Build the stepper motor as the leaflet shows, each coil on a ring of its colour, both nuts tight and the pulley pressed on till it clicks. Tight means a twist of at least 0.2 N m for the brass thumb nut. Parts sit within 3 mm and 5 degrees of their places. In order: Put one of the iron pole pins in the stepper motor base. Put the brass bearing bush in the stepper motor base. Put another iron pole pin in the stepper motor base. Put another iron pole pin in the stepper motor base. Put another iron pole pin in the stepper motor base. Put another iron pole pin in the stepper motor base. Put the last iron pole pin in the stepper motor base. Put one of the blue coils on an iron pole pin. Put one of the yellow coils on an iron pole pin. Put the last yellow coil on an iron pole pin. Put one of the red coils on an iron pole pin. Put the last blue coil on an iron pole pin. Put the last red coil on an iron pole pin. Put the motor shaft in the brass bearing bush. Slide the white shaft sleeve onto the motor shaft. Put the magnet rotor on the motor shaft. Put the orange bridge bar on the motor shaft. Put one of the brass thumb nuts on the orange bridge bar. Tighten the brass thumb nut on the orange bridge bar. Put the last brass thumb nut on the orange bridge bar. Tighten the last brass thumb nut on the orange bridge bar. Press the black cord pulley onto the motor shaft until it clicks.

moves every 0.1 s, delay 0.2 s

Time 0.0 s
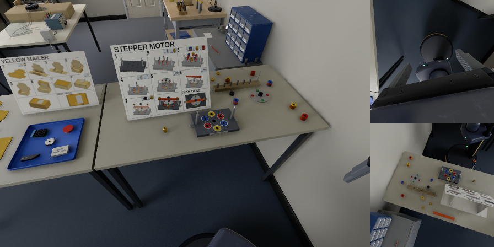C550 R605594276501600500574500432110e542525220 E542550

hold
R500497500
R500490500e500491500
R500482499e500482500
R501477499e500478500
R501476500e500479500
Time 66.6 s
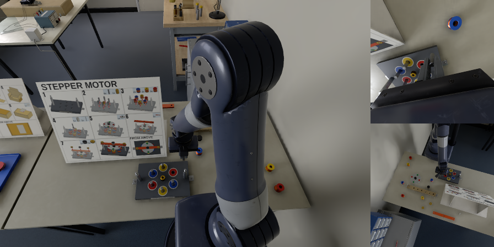C553 R495668329501600500600499505011e515533297 E497553

R483510484
R492509492
R498506498
hold
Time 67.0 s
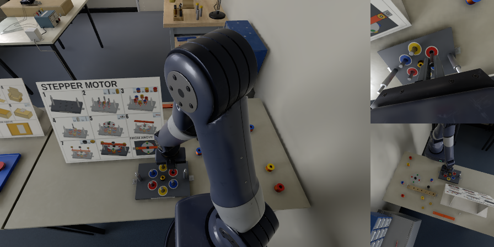C553 R487672321500600500600500505011e508535296 E497553

hold
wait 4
R502500500
hold
hold
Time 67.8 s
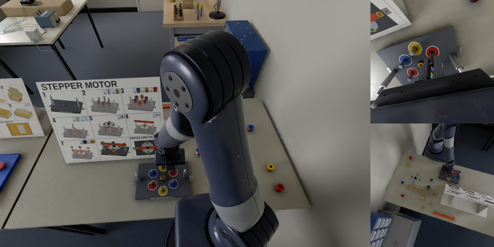C553 R487673321500600500600500505011e507536297 E497553

hold
R501503500
R501508500
R501509499
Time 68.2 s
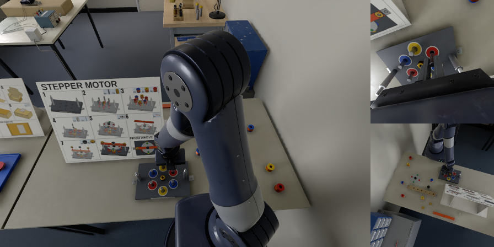C553 R487674321500600500600500505011e507536297 E497553

R501508499
R501509500
R501510500
R500507500
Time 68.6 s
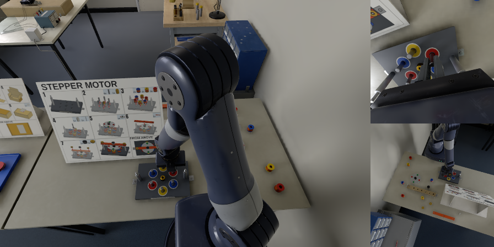C553 R487678321500600500600500505011e504539301 E497553

R501504500
hold
R501500500
hold
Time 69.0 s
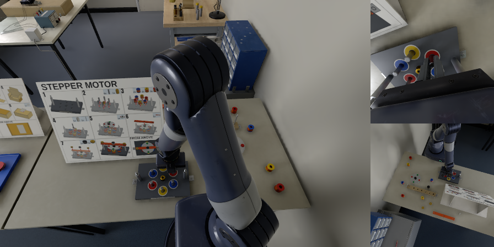C553 R487680321500600500600500505011e502540302 E497553

hold
R501499500500499500510
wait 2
R500500499
R500495499
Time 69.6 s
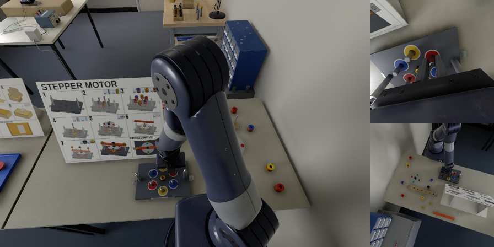C553 R487680321500600500600500506021e502540302 E497553

R501485500
R506477504
R515474511
R524480520500501500526
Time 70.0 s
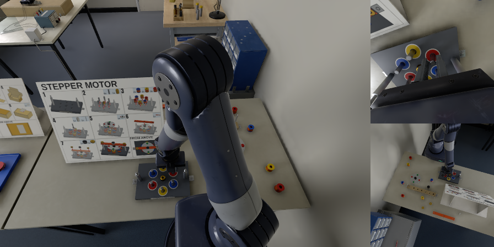C553 R487676321500600500600500506021e507537298 E497553

R533491528
R537501532500500500500
R538503534
R536504532
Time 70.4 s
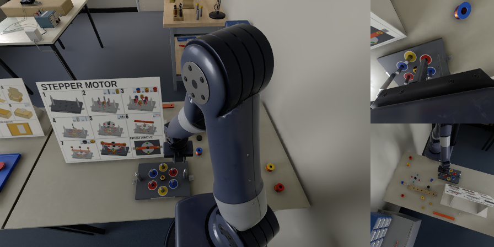C553 R498670331500600500600500505036e517534301 E497553

R534506530
R528508524
R519511516
R511511509
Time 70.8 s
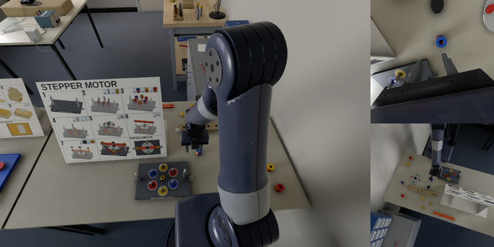C553 R514672344500600500600500505047e524537309 E497553

R504507503
R501503500
hold
hold
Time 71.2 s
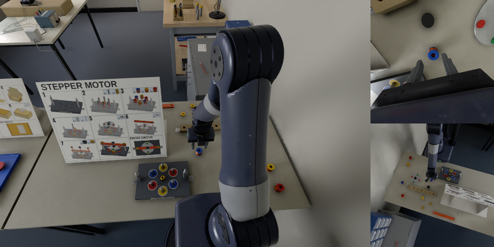C553 R518676348500600500600500505047e525540313 E497553

hold
R502508499
R503517499
R502521499
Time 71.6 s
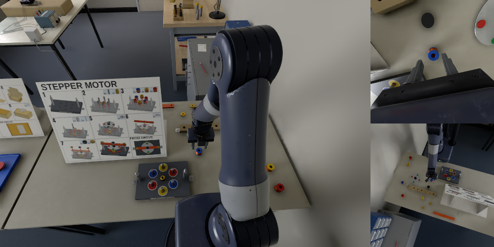C553 R518677348500600500600500505047e525541314 E497553

R501519500
R501513499
R501507499
hold
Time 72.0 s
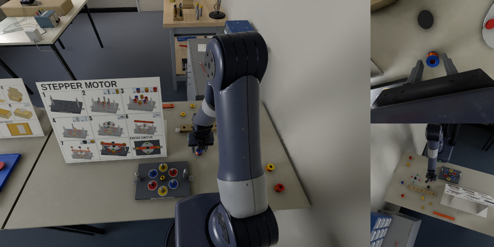C553 R518685347500600500600500505047e523546321 E497553

hold
R501500500500500501477
hold
hold
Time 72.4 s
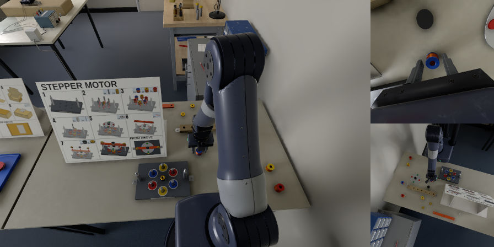C553 R519686348500600500600500505044e524547322 E497553

R500499499
hold
hold
R500498499
R500488499500500500490
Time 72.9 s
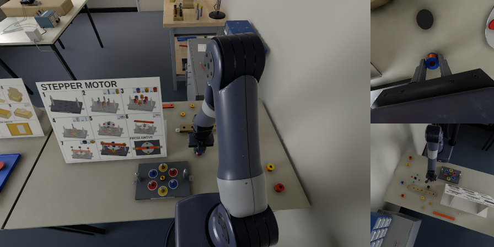C553 R518686348500600500600500505030e524547322 E497553

R497477497
R484470491
R471470483
R460477478
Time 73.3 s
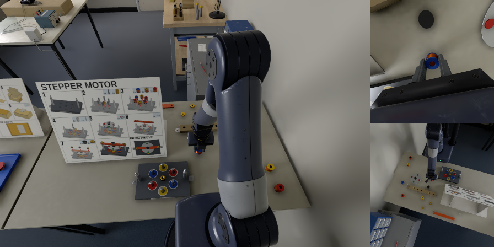C553 R517679347500600500600500505030e523541314 E497553

R454484475500500500500
R453489474
R453489474
R453489474
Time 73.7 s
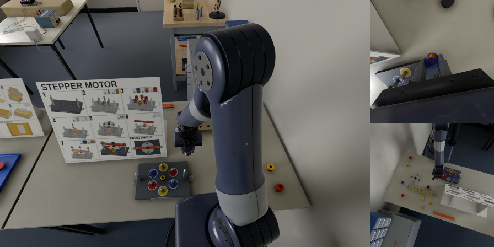C553 R499670338501600500600499505030e514536302 E497553

R453490474
R455492476
R458494478
R466500482
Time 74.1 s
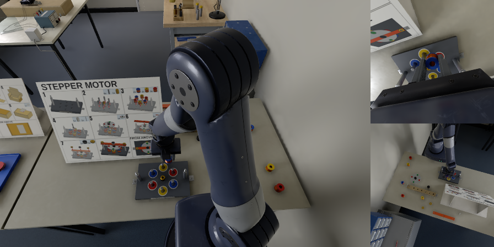C553 R478666327500600500600500505030e506535293 E497553

R478506487
R489507494
R497505499
R501503500500500500500
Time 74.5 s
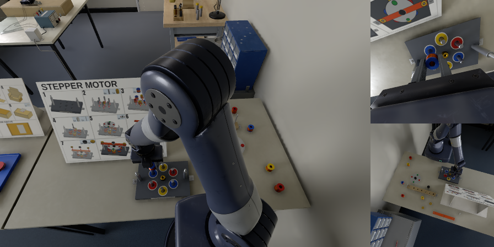C553 R465667320500600500600500505030e500536291 E497553

hold
hold
hold
R500504501
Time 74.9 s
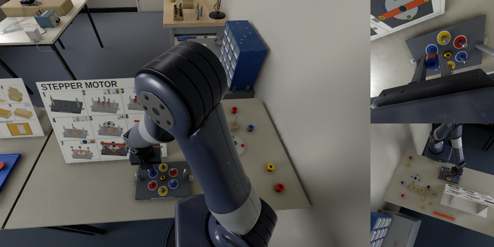C553 R464668320500600500600500505030e499537292 E497553

R500508501
R500509501
R501509500
R501512499
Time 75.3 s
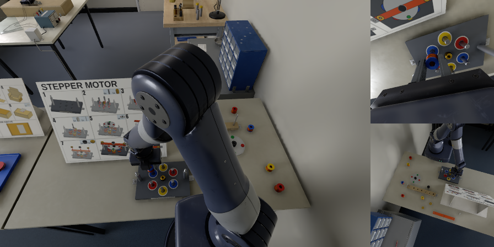C553 R464671320500600500600500505030e497539294 E497553

R501515499
R501516500
R501516500
R501512500
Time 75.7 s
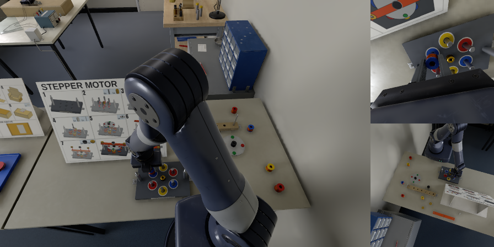C553 R464677320500600500600500505030e493542297 E497553

R501507500
hold
hold
hold
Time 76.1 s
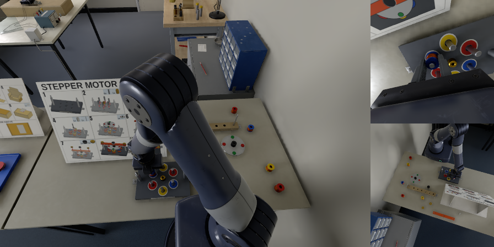C553 R464681320500600500600500505030e491545299 E497553

R501499500500500500510
R501500500500500500509
hold
hold
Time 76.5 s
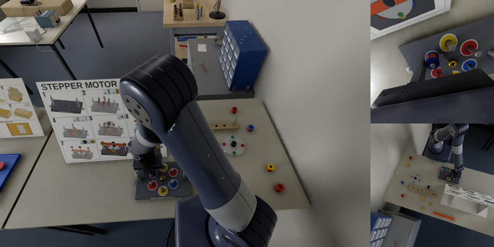C553 R464681320500600500600500505040e491545299 E497553

R501493499
R501483499
R503473501
R507464505
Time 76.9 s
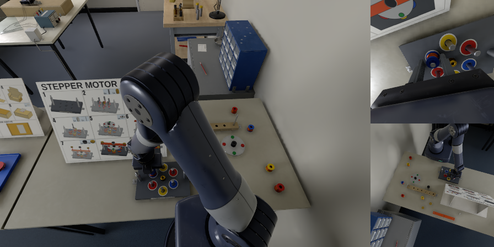C553 R464678320500600500600500505039e493543297 E497553

R516463512
R528471521
R537483528500500500508
R540494531
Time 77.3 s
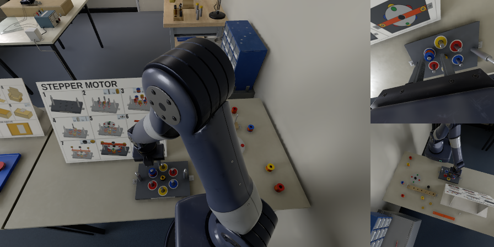C553 R471664326500600500600500505039e505535293 E497553

R541500533
R541502534
R539502535
R537503537
